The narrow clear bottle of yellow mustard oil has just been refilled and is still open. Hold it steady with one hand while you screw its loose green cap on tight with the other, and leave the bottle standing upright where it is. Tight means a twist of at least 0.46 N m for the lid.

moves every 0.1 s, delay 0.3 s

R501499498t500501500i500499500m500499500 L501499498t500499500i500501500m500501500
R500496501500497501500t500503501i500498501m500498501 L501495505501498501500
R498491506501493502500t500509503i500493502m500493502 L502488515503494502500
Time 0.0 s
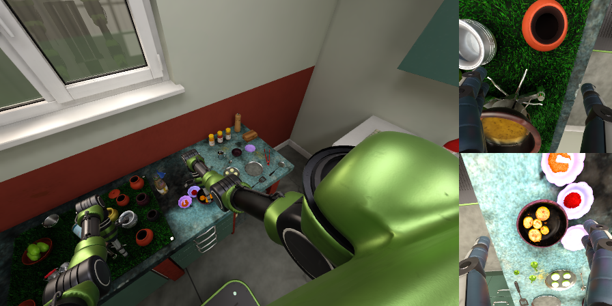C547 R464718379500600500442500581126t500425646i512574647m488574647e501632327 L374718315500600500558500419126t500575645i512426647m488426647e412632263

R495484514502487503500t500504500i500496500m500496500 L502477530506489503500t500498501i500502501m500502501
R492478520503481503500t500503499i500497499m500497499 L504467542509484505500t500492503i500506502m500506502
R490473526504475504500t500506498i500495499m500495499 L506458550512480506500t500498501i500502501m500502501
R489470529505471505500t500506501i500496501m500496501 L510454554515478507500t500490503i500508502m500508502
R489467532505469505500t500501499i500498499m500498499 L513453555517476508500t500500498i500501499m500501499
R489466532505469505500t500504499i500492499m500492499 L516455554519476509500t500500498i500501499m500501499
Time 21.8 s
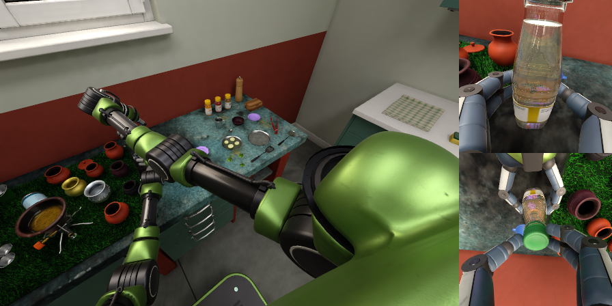C547 R396629398482597514435499424032t500474644i512523646m488524647e464585327 L395658398425525562564500577046t500531644i512468646m488467646e440641265

hold
Rm500501500
R501500499500499500500t500499500
R501500500500487500500
R501500500500473500500
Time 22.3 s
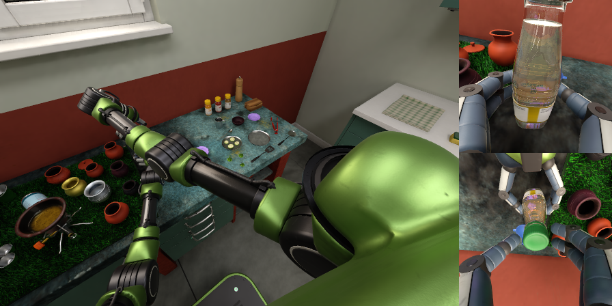C547 R395629398483597514435499424044t500469645i512530646m488531647e464585327 L395658398425525562564500577046t500531644i512468646m488467646e440641265

R501500501500456500500
R501500502501444501500
R501499502501436501500
R501499502501434501500
R501499503501438501500 Lt500477494i500522493
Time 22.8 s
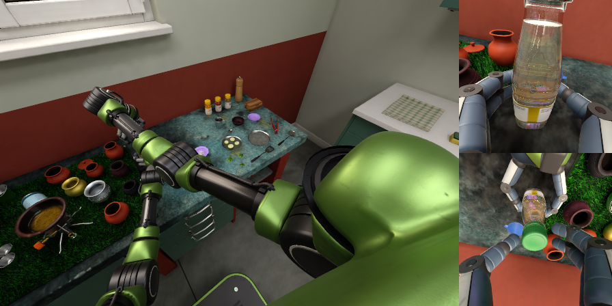C547 R395629398479598506468499405045t500469645i512530646m488530647e468597327 L395658398425525562564500577046t500531644i512468646m488467646e440641265

R500499502501446501500t500503500i500497500m500496500
R500499502501462502500t500512500i500489500m500488500
R500499501i500488500m500488500
R500499500500491501500t500503500i500498500m500497500
Rt500509496i500496498m500495497
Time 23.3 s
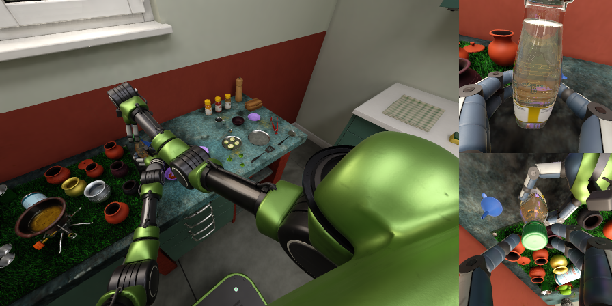C547 R395629398480598490545500411037t500472645i512527646m488526647e475601332 L395658398425525562564500577046t500531645i512468646m488468646e440641265

Rt500519492i500488495m500488495
R500500499500501500500t500525489i500482494m500482493
R501499499500510500500t500523490
R501499498500521500500t500524490i500481494m500480493
R501499498500534500500
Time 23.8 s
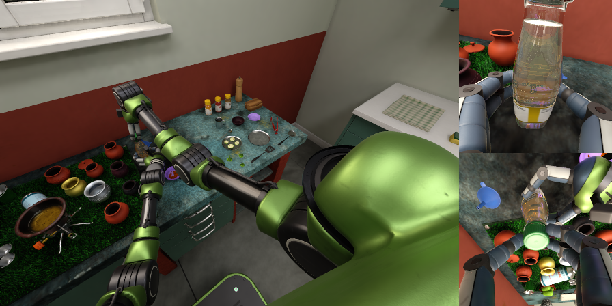C547 R395629398481597488552500414027t500478644i512522646m488522646e476601333 L395658398425525562564500577046t500531645i512468646m488468646e440641265

R501499497500544500500
R501499497500549500500
R501499497500552500500
R500499497500553500500
R500499497500553499500
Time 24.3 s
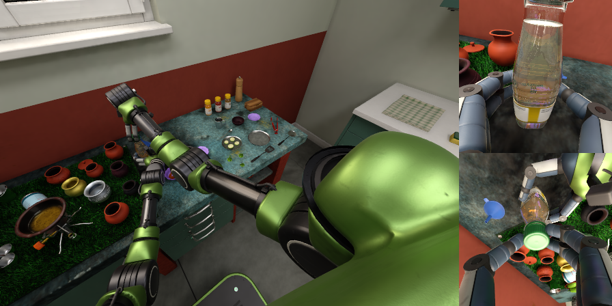C547 R395630398477597497512499401027t500478644i512521646m488521646e473602329 L395658398425525562564500577046t500531645i512468646m488468646e440641265

R500499497501549499500
R501499497501543499500
R501499497501530499500
hold
R501499498500508500500
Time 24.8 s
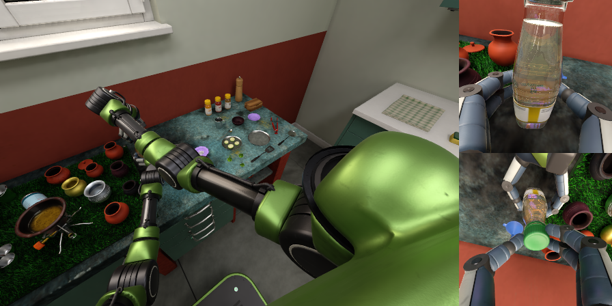C547 R395630398480597511448499415027t500478644i512521646m488521646e466592327 L395658398425525562564500577046t500531645i512468646m488468646e440641265

hold
hold
hold
hold
Rt500514496i500490497m500489497
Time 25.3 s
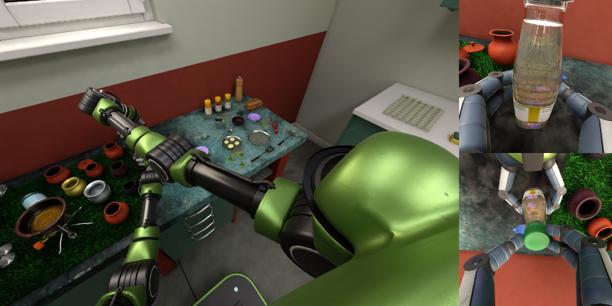C547 R395630398482597514435499424027t500478644i512522646m488521646e464586327 L395658398425525562564500577046t500531645i512468646m488468646e440641265

Rt500501500i500499500m500499500
Rt500499500i500501500m500501500
Rt500498500i500503500m500503500
Rt500498500i500504500m500504500
Rt500495500i500506500m500507500
Rt500494500i500505500
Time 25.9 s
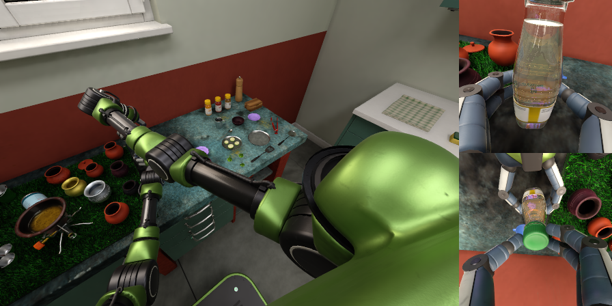C547 R395630398482597514435499424032t500474645i512523646m488523646e464586327 L395658398425525562564500577046t500531645i512468646m488468646e440641265

Rt500495500i500504500
Rt500498500m500502500
hold
R501499500500493500500
R501499501500478500500
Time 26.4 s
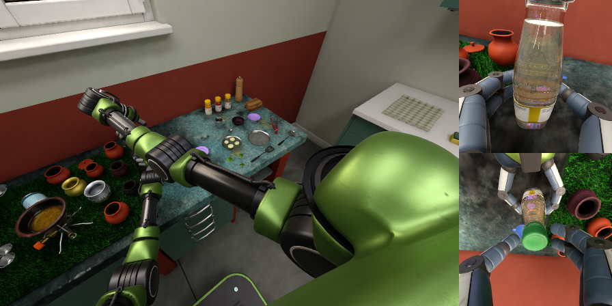C547 R395630398482597514435499424044t500468645i512530646m488530646e464586327 L395658398425525562564500577046t500531645i512468646m488468646e440641265

R502500501500460500500
R502500502500443500500
R502500502501432500500
R501499503501427501500
R500499503501428501500
R499498502501434502500
